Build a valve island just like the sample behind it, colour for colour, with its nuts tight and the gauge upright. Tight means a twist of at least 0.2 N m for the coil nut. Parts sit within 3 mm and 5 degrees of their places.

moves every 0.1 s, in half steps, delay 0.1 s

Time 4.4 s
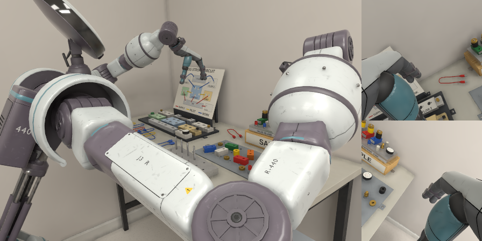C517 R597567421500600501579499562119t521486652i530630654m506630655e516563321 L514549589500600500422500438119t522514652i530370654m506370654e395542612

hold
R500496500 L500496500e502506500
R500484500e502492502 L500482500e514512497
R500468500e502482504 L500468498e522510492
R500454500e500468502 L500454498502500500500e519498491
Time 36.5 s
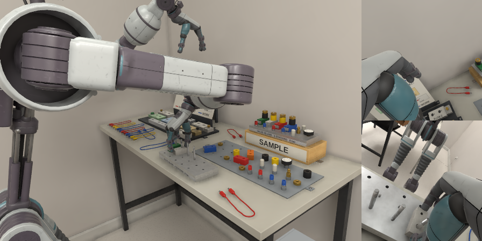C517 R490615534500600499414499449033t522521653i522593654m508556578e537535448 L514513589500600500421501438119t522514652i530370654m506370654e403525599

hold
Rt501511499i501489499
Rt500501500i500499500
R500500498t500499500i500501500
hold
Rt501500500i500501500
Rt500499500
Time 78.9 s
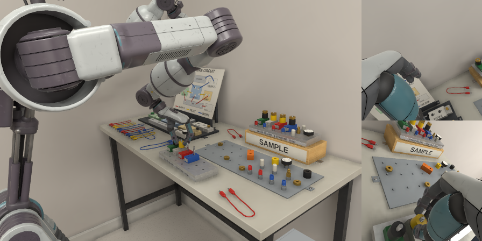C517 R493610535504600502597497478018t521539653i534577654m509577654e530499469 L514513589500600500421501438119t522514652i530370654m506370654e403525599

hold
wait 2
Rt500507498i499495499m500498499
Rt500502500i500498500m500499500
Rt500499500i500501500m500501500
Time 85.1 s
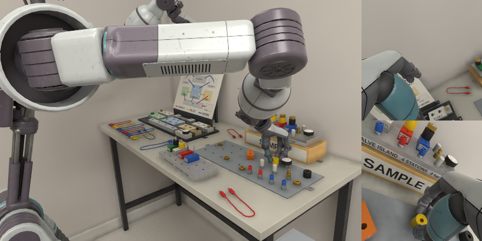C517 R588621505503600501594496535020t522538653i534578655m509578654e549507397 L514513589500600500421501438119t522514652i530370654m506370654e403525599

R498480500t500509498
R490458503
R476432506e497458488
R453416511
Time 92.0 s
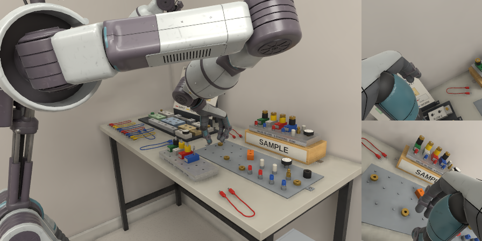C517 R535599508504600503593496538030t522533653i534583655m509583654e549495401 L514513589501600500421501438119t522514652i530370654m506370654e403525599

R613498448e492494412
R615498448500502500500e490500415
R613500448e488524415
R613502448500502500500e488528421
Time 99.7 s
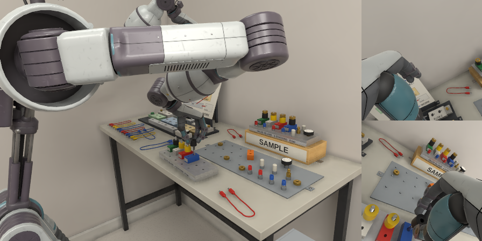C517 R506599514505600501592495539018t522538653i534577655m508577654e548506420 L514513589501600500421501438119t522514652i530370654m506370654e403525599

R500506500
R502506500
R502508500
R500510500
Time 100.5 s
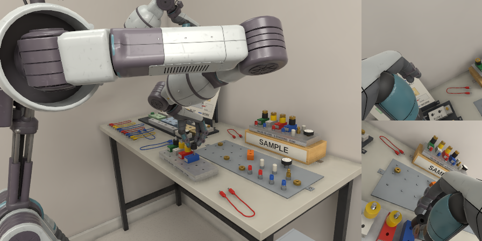C517 R506604514505600501592495539018t522538653i534577655m508577654e548510421 L514513589500600500421501438119t522514652i530370654m506370654e403525599

R500524498
R500522498
R500516500
R500512500
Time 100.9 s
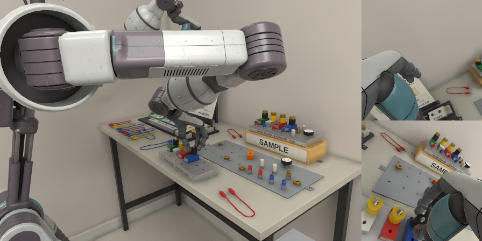C517 R506608514505600501592495539018t522538653i534577655m508577654e548512421 L514513589500600500421501438119t522514652i530370654m506370654e403525599

hold
Rt499509498
hold
hold
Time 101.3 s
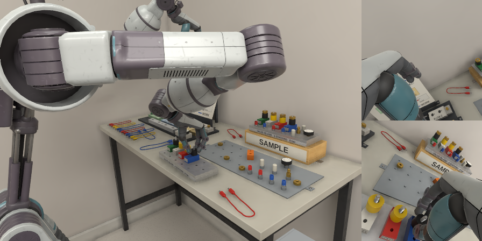C517 R506610514505600501592495539018t521538653i534577655m508577654e548513421 L514513589501600500421501438119t522514652i530370654m506370654e403525599

Rt500504499i500498499m500498499
Rt501500500i500500501m500499500
Rt500499500i500501500m500501500
hold
Rt500499500i500501500m500501500
Rt500499500i500501500m500501500
Rt500496500i500504500m500504500
hold
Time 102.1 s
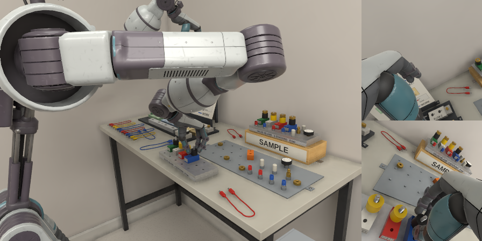C517 R506610514505600501592495539023t521536653i534579655m508579654e548513421 L514513589500600500421501438119t522514652i530370654m506370654e403525599

Ri500504500
hold
hold
hold
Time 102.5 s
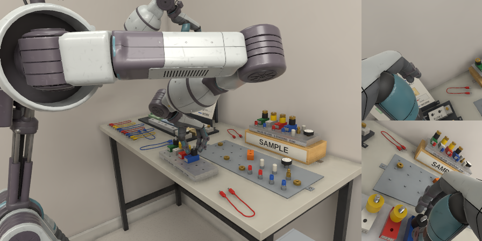C517 R506610514505600501592495539030t521533653i534583655m508582654e548513421 L514513589501600500421501438119t522514652i530370654m506370654e403525599

R500492500m501501500
R500480500
R504464502
R510450501
R528454506
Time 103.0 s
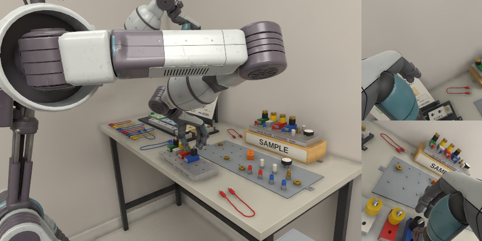C517 R506606514505600501592495539030t521533653i534583655m509583654e548511420 L514513589501600500421501438119t522514652i530370654m506370654e403525599

R553474512500498502500
R582504518500496502500e503484464
R604530523500494502500e502498466
R610550524e502512472
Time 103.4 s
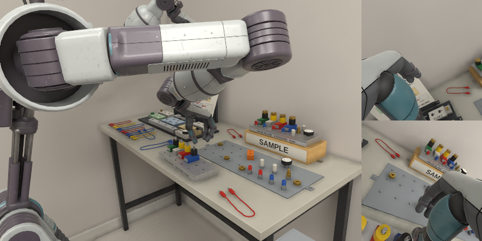C517 R519601517504600501591496541030t521533653i534583655m509583654e549505413 L513513589501600500421501438119t522514652i530370654m506370654e403525599

R602564521502496500500e501526482
R581560516502496500500
R555544512
R530524506
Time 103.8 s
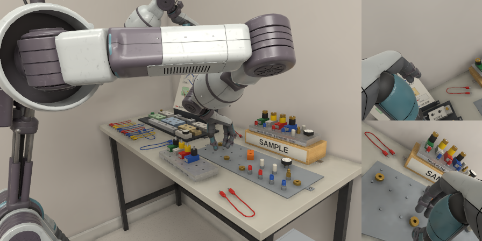C517 R537612521503600501590497544030t521533653i534584655m509583654e549509411 L514513589500600500421501438119t522514652i530370654m506370654e403525599

R510512501
R502504500
hold
hold
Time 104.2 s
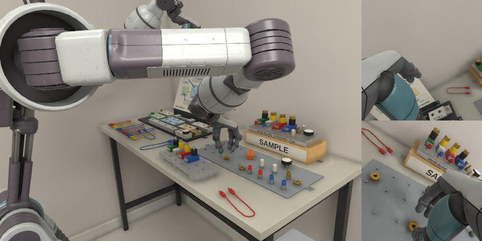C517 R541615522503600501590497544030t521533653i534584655m509583654e549511411 L514513589501600500421501438119t522514652i530370654m506370654e403525599

hold
R498508500t500502500i500498500m500499500
R498516500t501507499i499495499m499497499
R498526500t500502500i500498500m500499500
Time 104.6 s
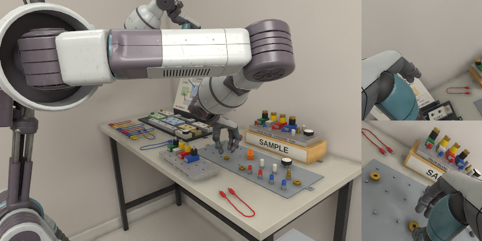C517 R541616522503600501590497544029t522534653i534583655m509583654e549511411 L514513589501600500421501438119t522514652i530370654m506370654e403525599

R500528500t500499500
R502528500m500500501
R502524500
R500518500
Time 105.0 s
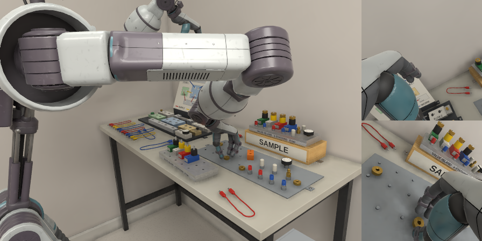C517 R541623522503600501590497544027t522534653i534581655m509582655e549515412 L514513589500600500421501438119t522514652i530370654m506370654e403525599

R498510500
R500506500
R500508500
hold
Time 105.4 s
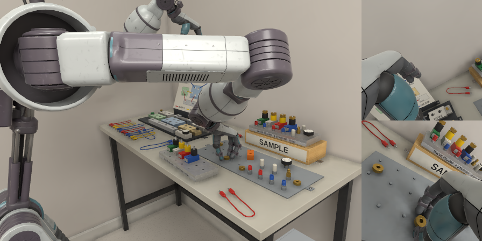C517 R541624522503600502590497544027t521534653i534581655m509582655e548516412 L513513589501600500421501438119t522514652i530370654m506370654e403525599

hold
Rt500499501
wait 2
R500506498
R500504498
hold
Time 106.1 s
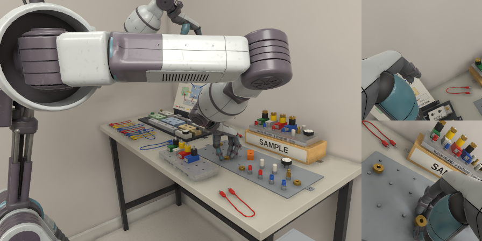C517 R541624522502600501590497544026t521535653i534581655m509582655e549516412 L514513589500600500421501438119t522514652i530370654m506370654e403525599

hold
Rt500498501
R500504500
Rt500501500i500497500m500498500
Rt500505500i500494500m500494500
Rt500506500i500494500
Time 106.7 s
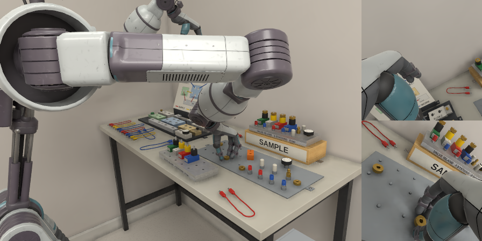C517 R541623522503600502590497544024t521535654i534580655m509581655e549516412 L514513589501600500421501438119t522514652i530370654m506370654e403525599

Rt500506500i500493500m500494500
Rt500503499i500493499m500494499
Rt501506498i499498499m500498499
R502506500t501510497i499498498m500498498
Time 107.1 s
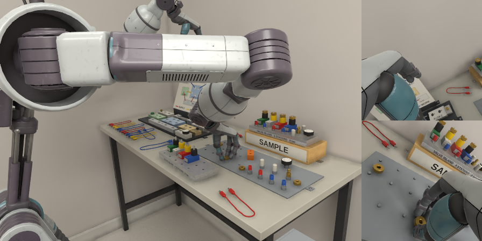C517 R541623522503600502590497544016t521537654i534573655m509574655e548516412 L513513589501600500421501438119t522514652i530370654m506370654e403525599

Rt501513496i499497498m500498498
R502502500t501512497
R500488500500498498500i499495499m500496499
R496468502500496498500
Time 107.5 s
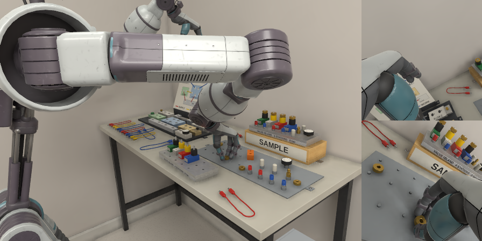C517 R541623522503600501590497544015t521540653i534575655m509576654e549516412 L514513589500600500421501438119t522514652i530370654m506370654e403525599

R481438509500486500500e503456490
R461416517500470500500e503438488
R432410529500450500500
R407420539500432502500
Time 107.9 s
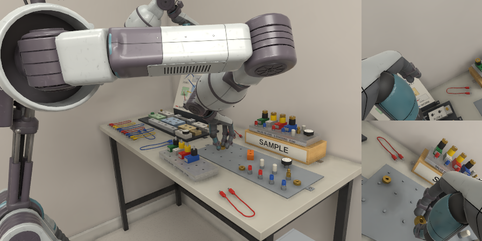C517 R535609525504600502582496558015t521540653i534575655m509576655e549508410 L514513589501600500421501438119t522514652i530370654m506370654e403525599

R391446548500420502500
R387472550500414502500e494456530
R385492550500412502500e492456551
R385498552500412502500e487448569
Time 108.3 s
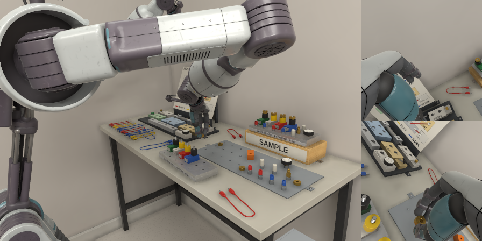C517 R510600536502600503528496596015t521540653i534575655m509576655e548495416 L514513589500600500421501438119t522514652i530370654m506370654e403525599

R391500548500418504500e480444584
R405498543500428504500e476448584
R430498531500448504500e477458570
R457500521500468502500e478462556
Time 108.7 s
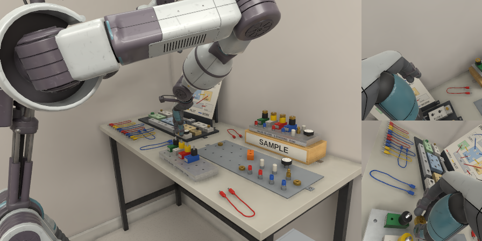C517 R491600544501600503481497598015t521540653i534575655m509576655e545486429 L514513589500600500421501438119t522514652i530370654m506370654e403525599

R481502509500484502500t502509498i499494498m499495497
hold
hold
hold
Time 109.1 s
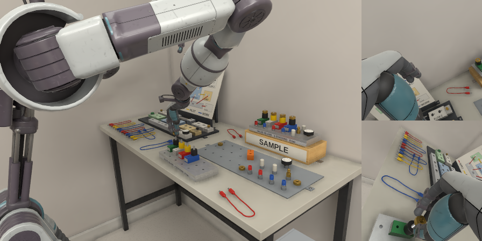C517 R487600545499600503471497596015t521539653i534574655m508575654e541481437 L514513589500600500421501438119t522514652i530370654m506370654e403525599

hold
R498500500
hold
hold
R500506500
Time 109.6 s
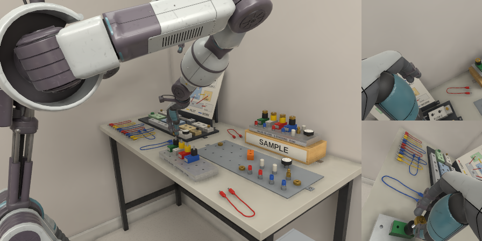C517 R487600545499600503471497596015t521539653i534574655m508575654e541481437 L514513589501600500421501438119t522514652i530370654m506370654e403525599

R498510498
R498510498
R500508500
R502508502m500497499
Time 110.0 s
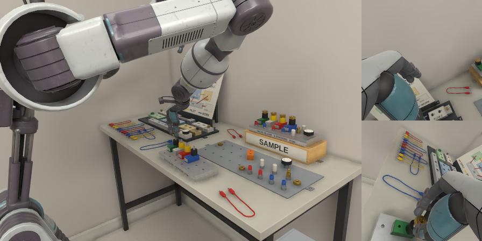C517 R486601545499600503471497596015t521539653i534574655m508575654e542483437 L514513589500600500421501438119t522514652i530370654m506370654e403525599

R500508502
R500508502
R500508500
R500510498
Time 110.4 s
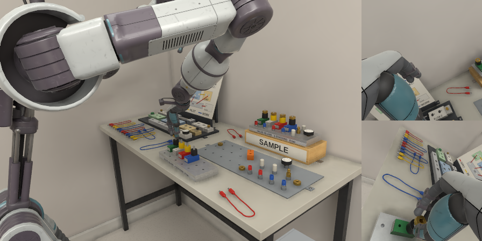C517 R487603546499600503471497596015t521539653i534574655m508575654e542485437 L514513589501600500421501438119t522514652i530370654m506370654e403525599

R500510498
R500508500
R500506500
hold
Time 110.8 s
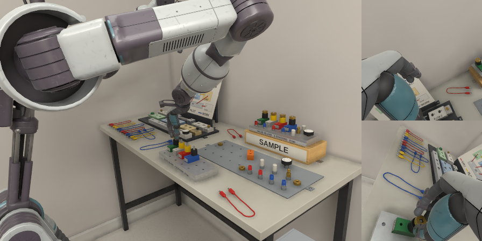C517 R487605545499600503471497596015t521540653i534575655m508575654e543487437 L514513589500600500421501438119t522514652i530370654m506370654e403525599

hold
R498504498500522500500
R496504498500548500500e525604454
R498502498500572500500
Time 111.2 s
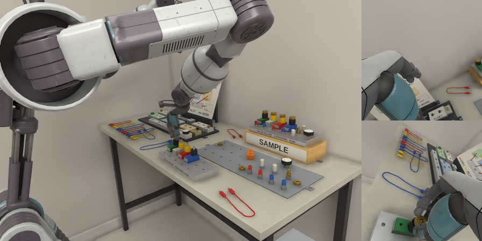C517 R486605546500600503476497597015t521539653i534574654m508575654e544491435 L513513589501600500421501438119t522514652i530370654m506370654e403525599

R498500500502588498500
R498500500502598498500e490590529
R496500502502602498500
R496500502502606496500
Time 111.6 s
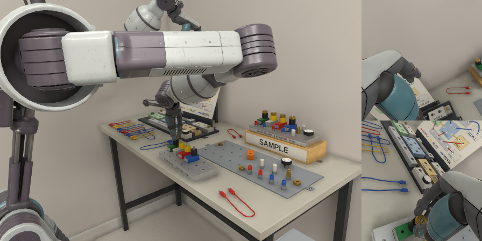C517 R486605546500600503544497590015t521541653i534575655m509576654e544517436 L514513589501600500421501438119t522514652i530370654m506370654e403524599

R498500502500610496500
R498500502500612496500e448550616
R498502502498614496500e441498629
R498500504496614496500e437450633
